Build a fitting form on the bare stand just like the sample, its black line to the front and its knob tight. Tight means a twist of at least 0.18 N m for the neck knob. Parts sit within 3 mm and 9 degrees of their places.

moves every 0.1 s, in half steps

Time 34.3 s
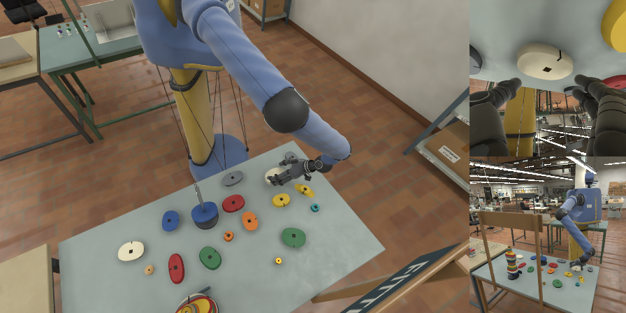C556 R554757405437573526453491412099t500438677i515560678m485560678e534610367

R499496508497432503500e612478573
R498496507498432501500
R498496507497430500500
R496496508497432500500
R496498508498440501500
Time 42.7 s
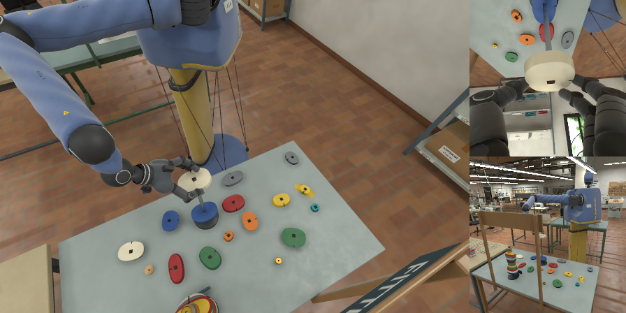C556 R466677348560573533462489592068t500453676i515554678m485532676e347583406

R503528503
R501522502
R503512500
R503508503
R503506503
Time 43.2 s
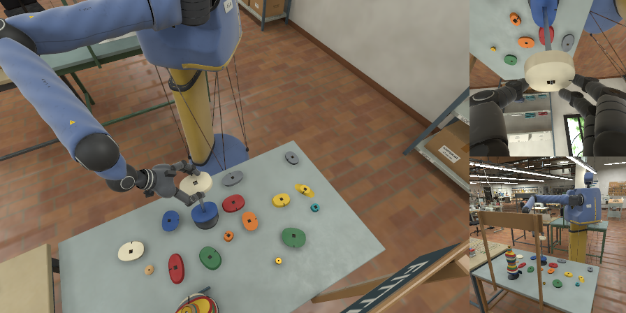C556 R466683348560573533462489592068t500453676i515554678m485532676e348584405

R503504503
R504504502
R503504500
R501506502
R503514503
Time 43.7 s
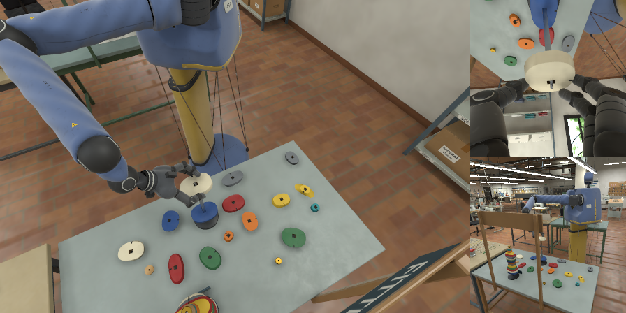C556 R466685348560573533462489592068t500453676i515554678m485532676e348584404

R504522502
R503538500
R501556502
R503574503
R503590503
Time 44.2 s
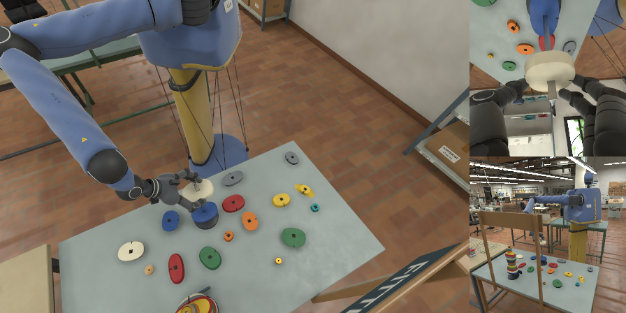C556 R466698348560573533462489592067t500453676i515554678m485532676e350588401

R501596502
R503596503
R503596503
R501596502
R501594502501500502500
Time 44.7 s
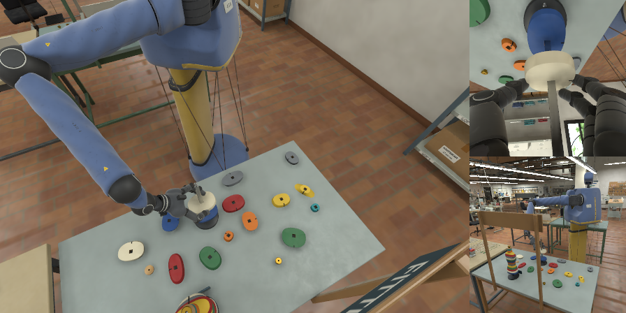C556 R466726348560573534462489592067t500453676i515554678m485532676e357597392

R501590502
R501570502
R503548503
R500526503
R501512504500500500500t500513498i500481498
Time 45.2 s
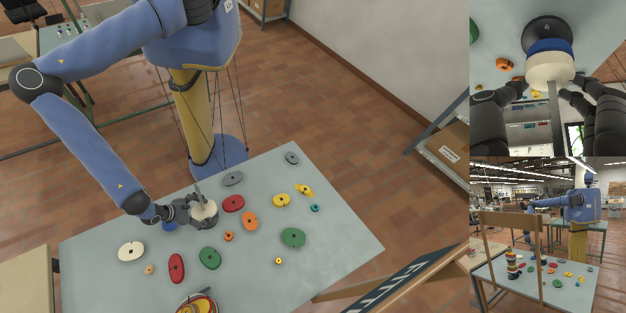C556 R466744348560572535462488592067t500453676i515554678m485532676e364604386

R503502503t500505500i500492500
Rt500499500i500501500m500501500
Rt500498500i500502500m500502500
Rt500497500i500503500m500504500
Rt500496500i500503500m500505500
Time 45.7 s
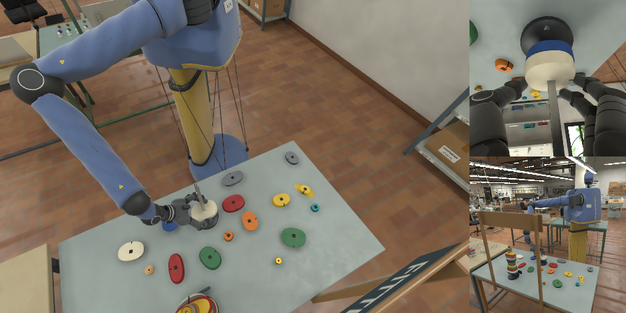C556 R466745348560572535462488591072t500451676i515557678m485534676e364604386

Rt500490500i500510500m500518501
Rt500486500i500513500m500525502
Ri500509499m500522501
Ri500501499
Ri500496500m500505500
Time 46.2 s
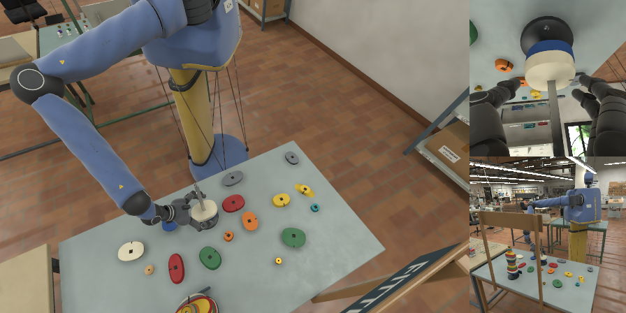C556 R466745348560572535462488591106t500436676i515568678m485561678e364604386

Ri500495500
hold
hold
R489486493i500499500
R477474482500496500500
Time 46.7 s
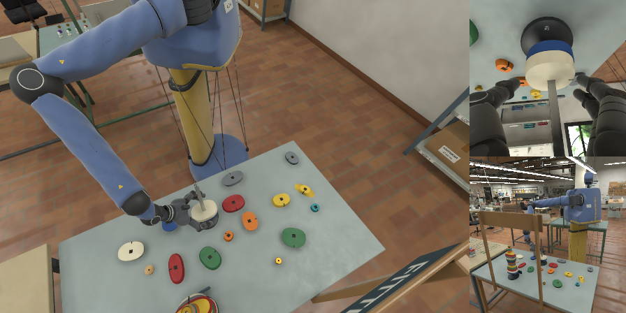C556 R465744347560572535462488592105t500436676i515564678m485563678e364603386

R469464466498482501500e533474467
R465456449498468501500e566460436
R477460441498458501500t500501500i500498500m500499500e598460415
R499474443497450503500t500507500i500494500m500495500e625478400
R517482446497446505500t500502500i500498500m500499500e646496400
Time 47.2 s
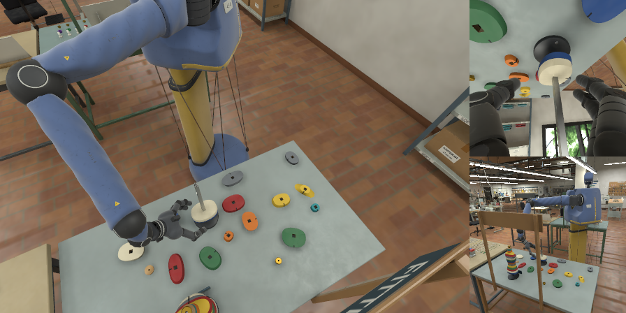C556 R458735334546574550435490576101t500438676i515561678m485561678e381594371

R531488453495446507500t500507500i500494500m500494500e657500407
R541496462494446505500t500500501i500499500m500499500e662504418
R549502471491442505500t500502500i500496500m500496500e660514425
R558506479490436506500t500498500i500501500m500501500
R565508490490432503500
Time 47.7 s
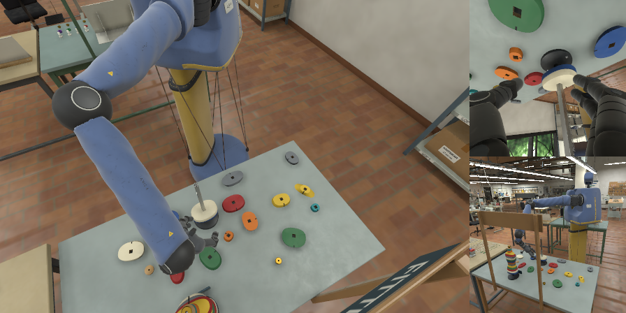C556 R468735323513579560406491533093t500441677i515557678m485557678e417595353

R565510505491432502500
R564510517493430501500
R560510531496430501500
R555510540498430501500
R547508547501432502500
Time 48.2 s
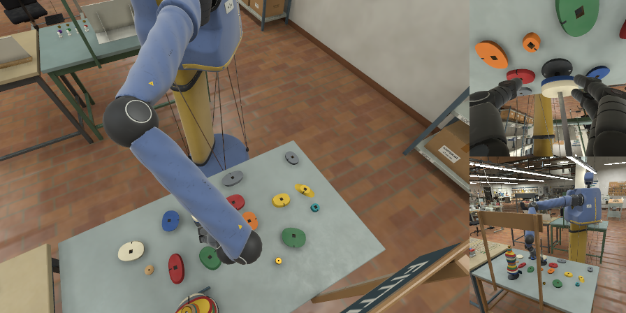C556 R484739328476582551405492469096t500440677i515558678m485559678e443600347

R541506549504436505500e596508492
R533506548504442505500e596494492
R530502548505446506500e590494498
R525504552506444508500e597494500
R525508560506438508500e605496500
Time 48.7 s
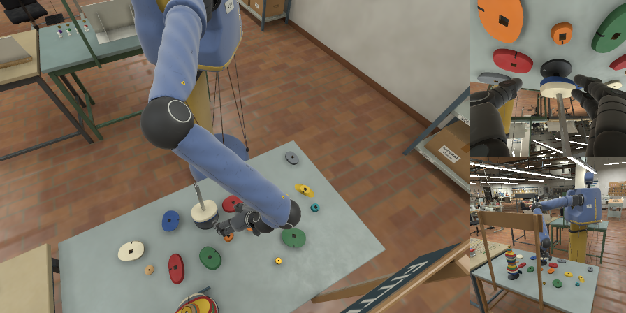C556 R493741341447578533438491422096t500440677i515558678m485559678e465599346

R525508563505434509500e602500506
R519512565503434510500e600506510
R514520572502434509500e595508514
R512528579502436506500e592518516
R505542574501448504500e581528518
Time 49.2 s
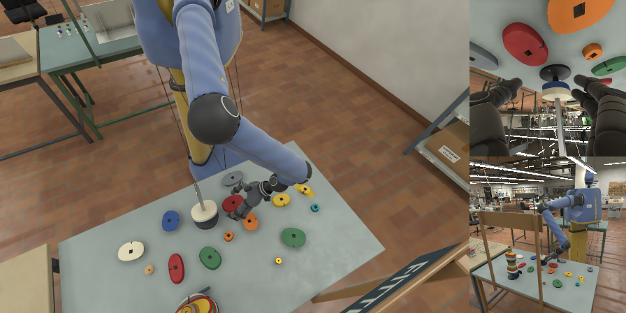C556 R498747359432573495498492400096t500440677i515558678m485559678e491599348

R499552561500466500500e568536518
R498548538502482499500
R499534517
R498514504
R497502503
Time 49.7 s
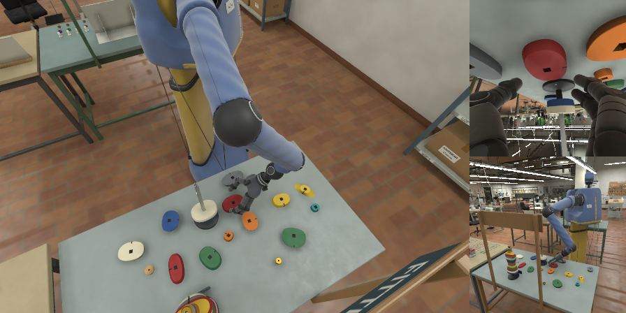C556 R498758367433572484515492401096t500440677i515558678m485559678e502606352

hold
hold
hold
hold
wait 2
R497496503
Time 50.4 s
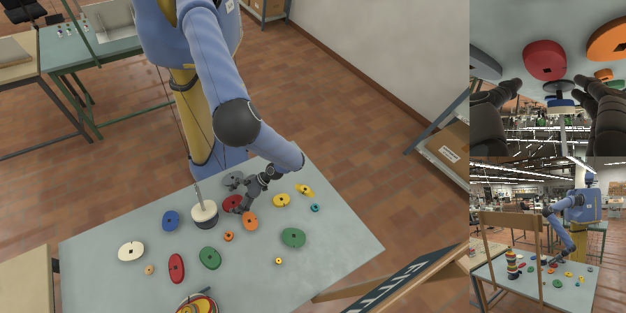C556 R498758367433573484515492401096t500440677i515558678m485559678e502606352

R494496502
R494496502
hold
hold
R500508503
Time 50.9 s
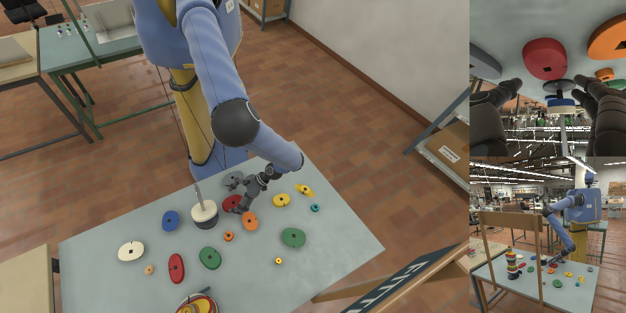C556 R497758367433573484515492401096t500440677i515558678m485559678e501606352

R500520503
R500526503
R498524504
R498516504
R500508503499500498500t500504500i500495500m500496500
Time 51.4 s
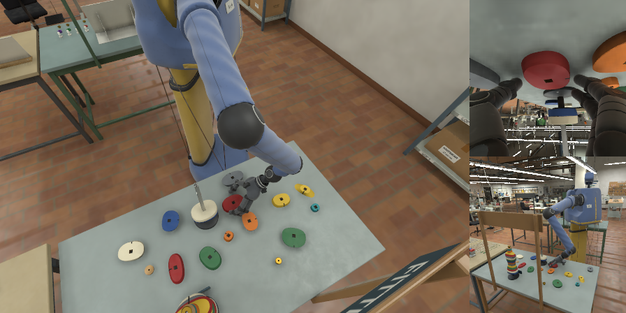C556 R497764367433573484515492401096t500440677i515558678m485559678e505610353

Rt500512500i500488500m500488500
Ri500488500m500488500
Rt500509500i500488500m500488500
Rt500501500i500499500m500488500
Rt500503500i500497500m500498500
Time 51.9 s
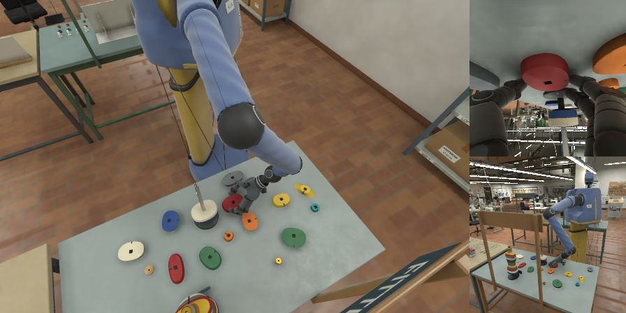C556 R497765367433573484515492401073t500450677i515548678m485543678e505611353

Rt500513498i500490499m500495499
Rt500523496i500483498m500489498
Rt500524495i500480497m500487497
R498496501t500525495i500473496m500487497
R498494501i500470495m500491498
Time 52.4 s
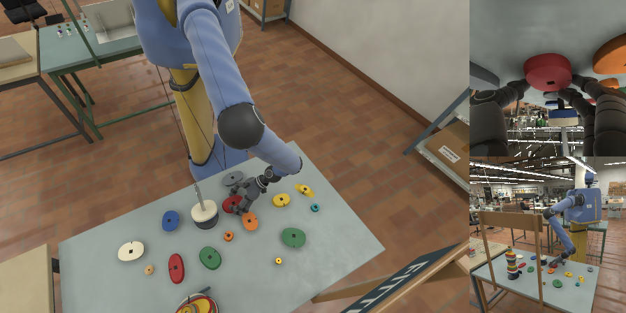C556 R497765367433573484515492401061t500457676i515552678m485529675e505611353

R500492503i500468495
R500490503
R500480503
R504464502500504500500
R521432500500516500500
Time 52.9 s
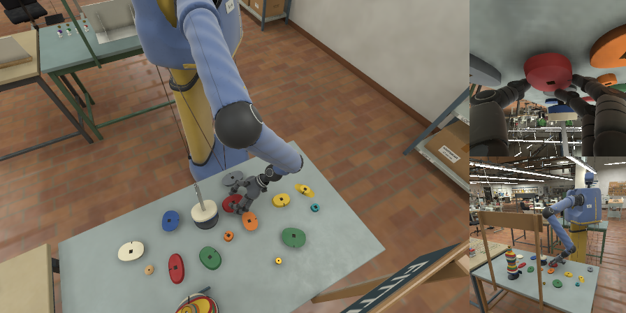C556 R498760367433573485514492401058t500457676i515552678m485524674e502608352

R537408503498530501500e478454490
R543408514498548501500e479458491
R542420525501562502500e477464491
R536432530501566502500e471470490
R530436532501568502500e450476490
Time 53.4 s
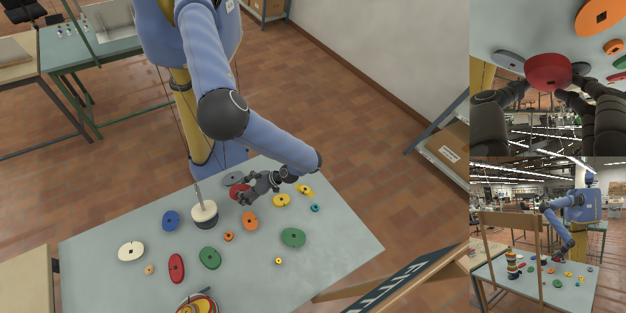C556 R509738372434573516468492406058t500457676i515552678m485524674e492596349

R518438534501568502500e432482487
R511436535501568502500
R503436534501568502500
R497434531501566502500
R489436525503562500500
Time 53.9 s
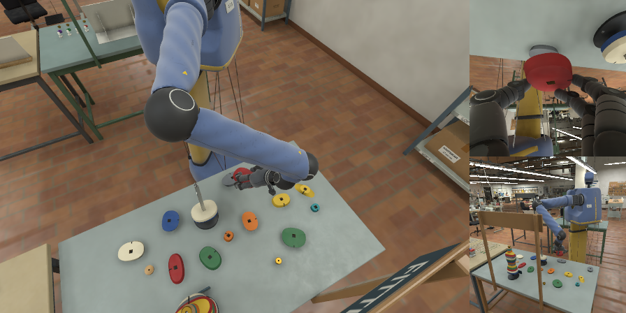C556 R512722382456573552418491443058t500457676i515552678m485524674e462593345

R486442517503558500500
R483446514501554502500
R479446510503552500500
R475446505502552499500
R472444498502552499500
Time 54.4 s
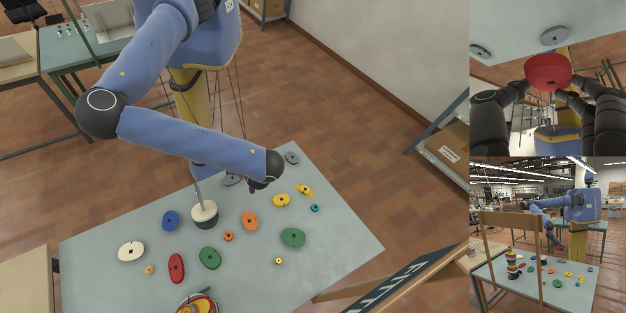C556 R508707385488573567401492492058t500457676i515552678m485524674e421597352

R471444493503554500500e369490550
R468444490503556500500e373466555
R463438481501566502500e354450571
R455430475500572500500e343440593
R451436476499568498500e357434597
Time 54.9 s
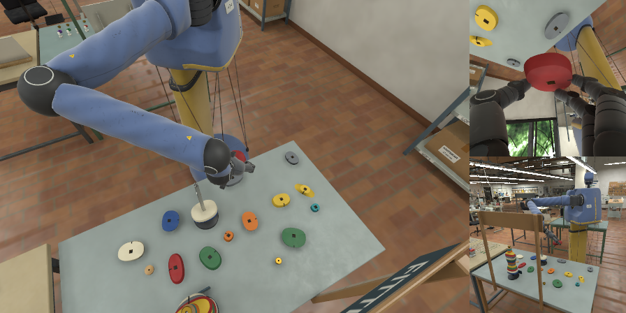C556 R501693380524573564410491543058t500457676i515552678m485524674e384591369

R455446478500562497500e380442596
R460452471502562499500e393438596
R459456464502564499500e406430600
R452454459500564497500e406456611
R446452454499564498500
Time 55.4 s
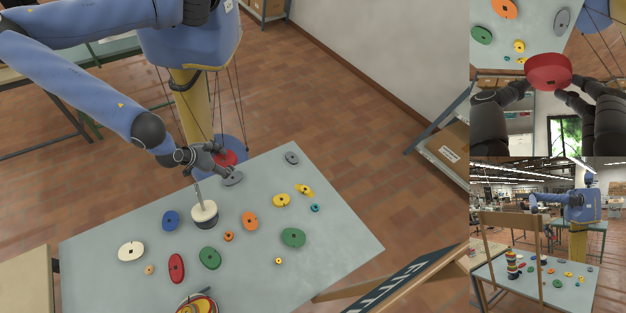C556 R489679370556573539450491586058t500457676i515552678m485524674e355574397

R437456444499554498500
R426464431500538497500
R428480430500522497500e474500543
R434500441500508500500e492496515
R452510459
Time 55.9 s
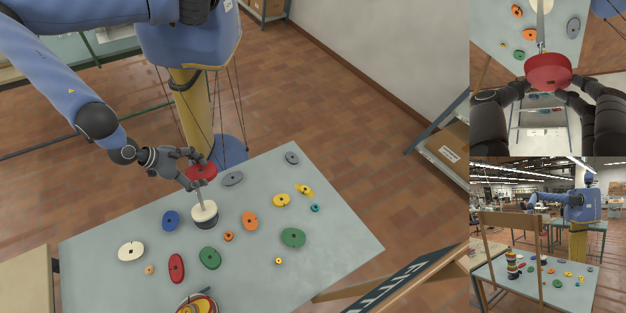C556 R470672352566572520480491598058t500457676i515552678m485524674e342573416

R471510478
R485506492
hold
R501498504
hold
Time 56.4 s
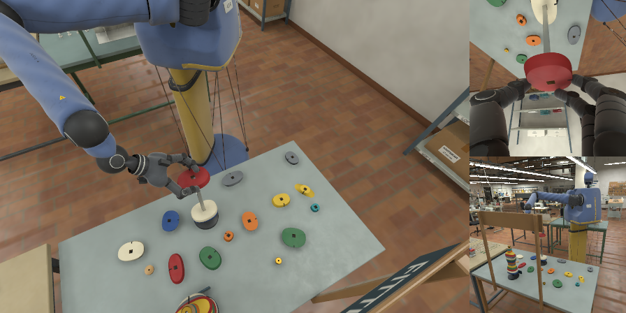C556 R465674349566573520479491597058t500457676i515552678m485524674e342572416

hold
hold
hold
R504498502
R507498502
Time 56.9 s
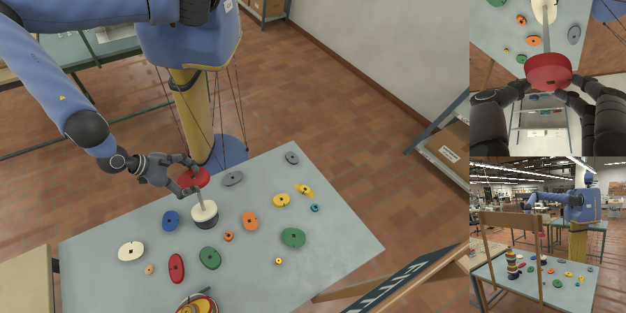C556 R465674349566573520479491597058t500457676i515552678m485524674e342572416

R507498502
hold
R504498502
hold
Rt500523495i500471496
R503508500501498502500
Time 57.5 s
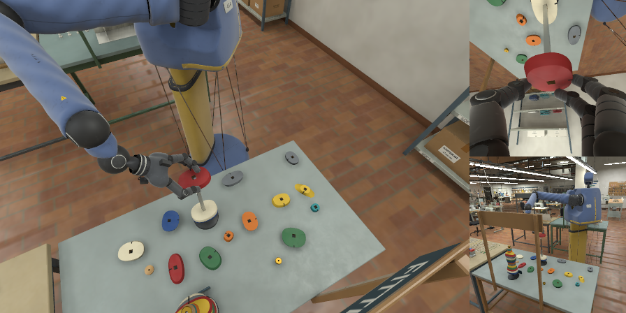C556 R466674349565573521479491597057t500458676i515553679m485524674e342572416

R506522498503496503500
R506530498503496503500
R504528499
R503522500
R503516503
